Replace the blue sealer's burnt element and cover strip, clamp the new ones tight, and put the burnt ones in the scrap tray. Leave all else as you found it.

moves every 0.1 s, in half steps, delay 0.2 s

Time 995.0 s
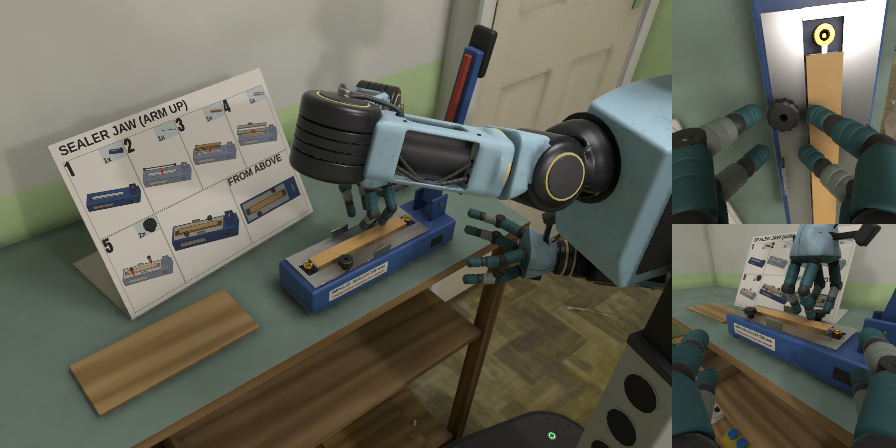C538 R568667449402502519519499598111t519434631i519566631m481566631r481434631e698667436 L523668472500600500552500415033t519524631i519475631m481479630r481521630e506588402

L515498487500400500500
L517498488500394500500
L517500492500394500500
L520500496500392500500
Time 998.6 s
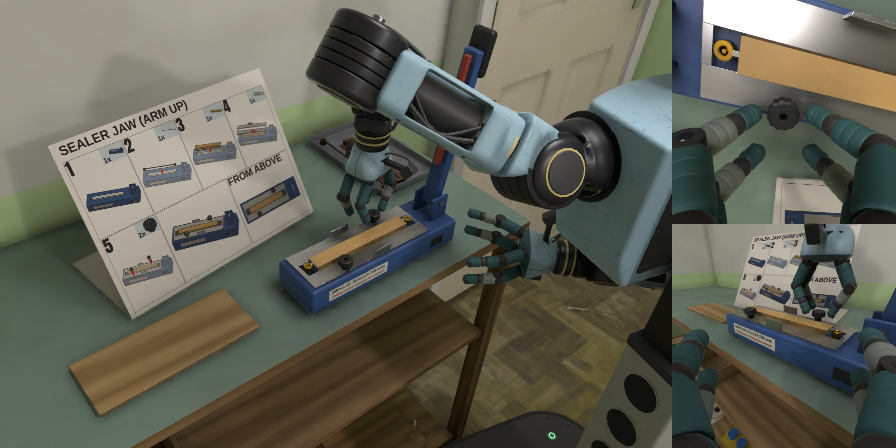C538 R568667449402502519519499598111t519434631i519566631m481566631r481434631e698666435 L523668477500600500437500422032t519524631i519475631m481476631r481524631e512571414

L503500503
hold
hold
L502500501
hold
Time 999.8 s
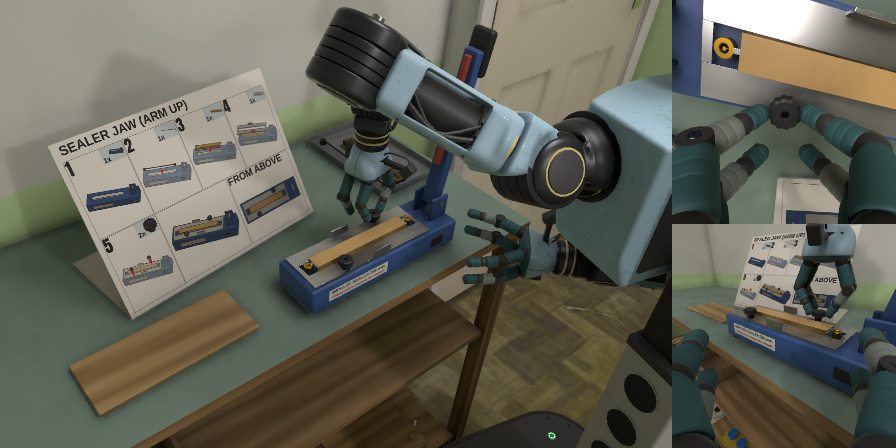C538 R568667449402502519519499598111t519434631i519566631m481566631r481434631e698666435 L523668477500600500437500422022t519519632i519481632m481480631r481520631e512571415

L508500506500542500500t500496499i500506498m500503499r500497499
L510500507500566500500t500489497i500515495m500510496r500489496
L512498508500580500500t500484494i500522491m500517492r500483492
L515498507500584500500t500483493i500523490m500518491r500482491
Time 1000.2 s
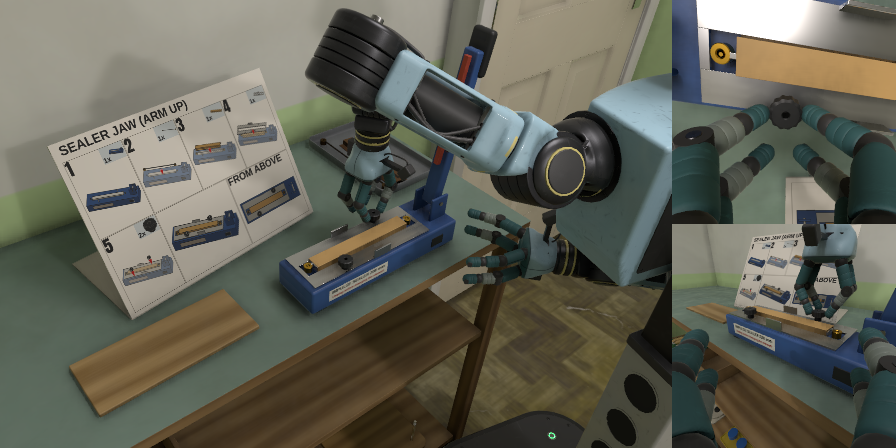C538 R568667450402502519519499598111t519434631i519566631m481566631r481434631e698666435 L524669478500600500427500431022t519520631i519482631m481485631r481515631e512571415

L515498505500586500500t500484494i500524490m500513494
L516498503500586500500r500490495
L517498501500586500500
L516498499500584500500i500524489
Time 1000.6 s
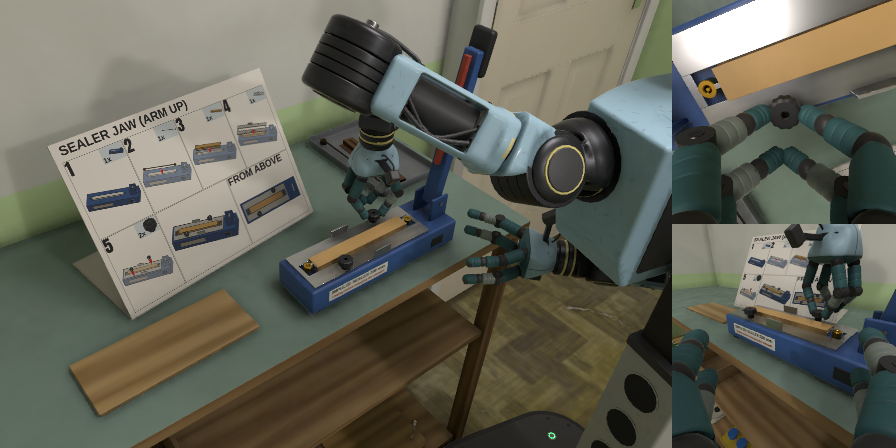C538 R568667449402502519519499598111t519434631i519566631m481566631r481434631e698666435 L526669479500600500403500474018t519518631i519483631m481494627r481506626e511573416

L516498499500584500500e493516492
L517498497500586500500
L515498496500586500500
L514496493500586500500
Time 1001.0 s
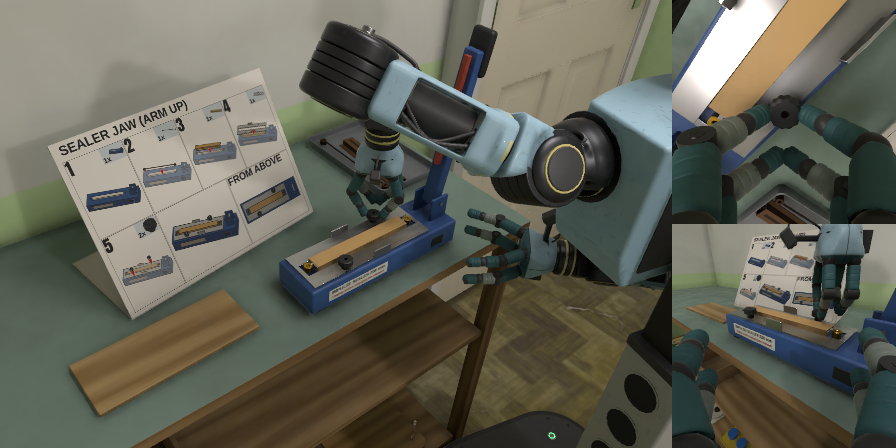C538 R568667450402502519519499598111t519434631i519566631m481566631r481434631e698666435 L528669479500600500403500524018t519518631i519483631m481494627r481506627e510575416

L514496493500586500500
L512498492500586500500t500487495i500521491m500506497r500493497
L511498490500586500500t500486495i500523490m500508496r500491496
L510498489500584500500t499485494i500524489m500510495r500490495
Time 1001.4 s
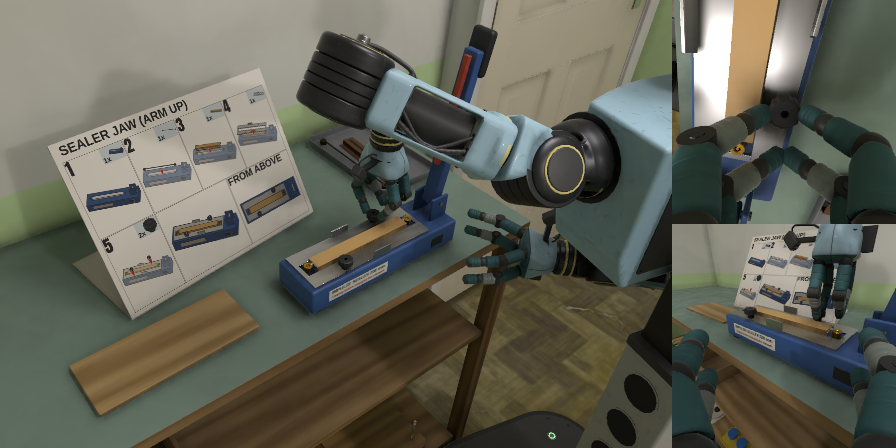C538 R568667449402502519519499598111t519434631i519566631m481566631r481434631e698667436 L530669478500600500427500568018t519517631i519483631m481494627r481506627e509577414

L508498488500584500500
L508498488500586500500
L506498487502586501500
L503498488502586501500
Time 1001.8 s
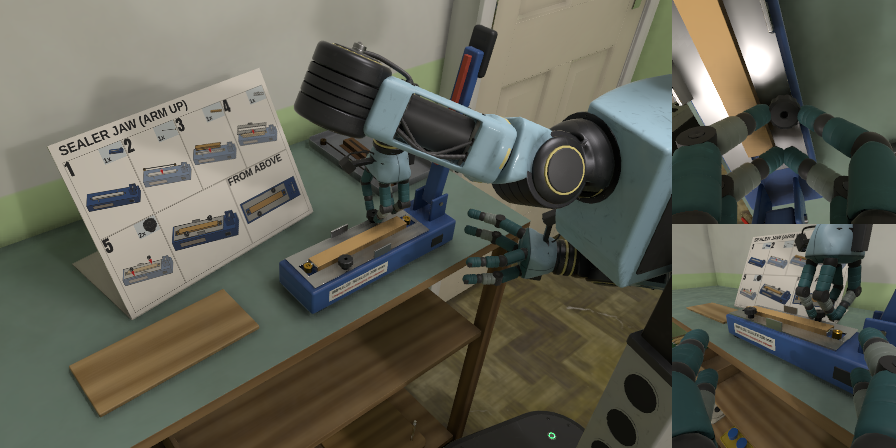C538 R568667449402502519519499598111t519434631i519566631m481566631r481434631e698667436 L532669476500600500469500595018t518517630i519483631m481494627r481506627e508579412

L503498488500586500500
L501498487500586500500
L499498488500586500500
L496498489500586500500
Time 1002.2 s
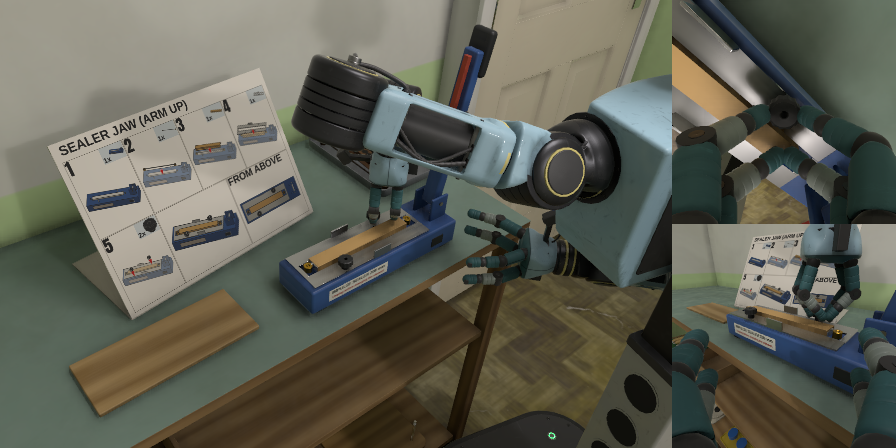C538 R568667449402502519519499598111t519434631i519566631m481566631r481434631e698667436 L532669473500600500519500598018t518517630i519483631m481494627r481506627e507581409

L496498489500586500500
L493498490499586502500
L493498492502586501500
L492498494502586501500e497526479
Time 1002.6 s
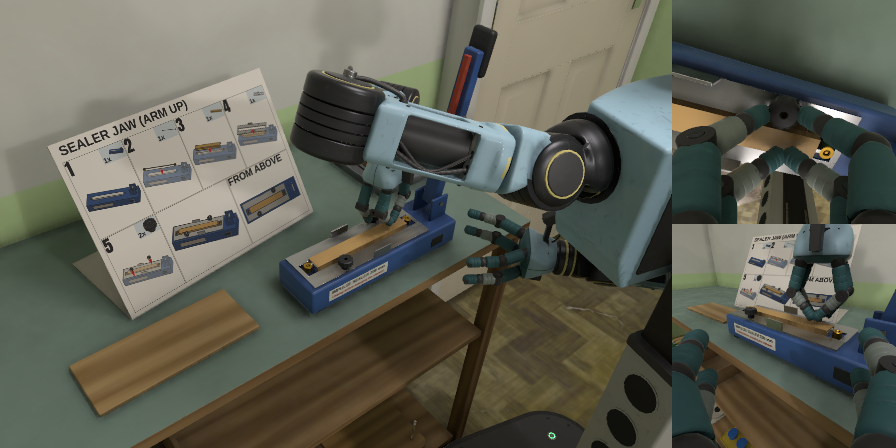C538 R568667449402502519519499598111t519434631i519566631m481566631r481434631e698667436 L531669471500600500564500577018t518517630i519483631m481494627r481506627e507584405

L489496495500586500500t501486495i500525488
L488498497500586500500
L487498499500586500500
L488498501500586500500
